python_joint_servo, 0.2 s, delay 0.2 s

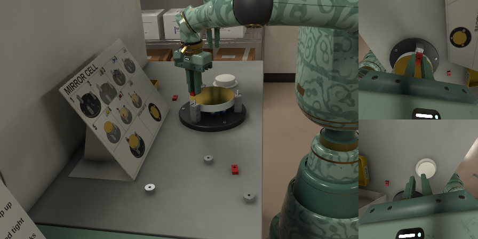R joints 88 73 -82 123 -128 112 88, 382 -332 160, 0 0 -100, -97 -26 0, 16. L joints 107 8 -112 81 130 -86 140, 489 9 131, 0 0 -100, 71 -70 0, 15. Torso joints 370. Base. Camera 554 1042 587, -1 -88 -48, -100 5 -8
right.servo_j([1.540, 1.273, -1.432, 2.142, -2.235, 1.962, 1.531])
right.gripper.move(0.016)
left.servo_j([1.865, 0.136, -1.954, 1.420, 2.266, -1.496, 2.435])
left.gripper.move(0.015)
torso.move(0.370)
base.move(0.000, 0.000, 0.000)

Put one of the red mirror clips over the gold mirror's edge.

right.servo_j([1.539, 1.273, -1.432, 2.142, -2.234, 1.961, 1.531])
left.servo_j([1.853, 0.137, -1.959, 1.427, 2.240, -1.476, 2.439])
left.gripper.move(0.000)
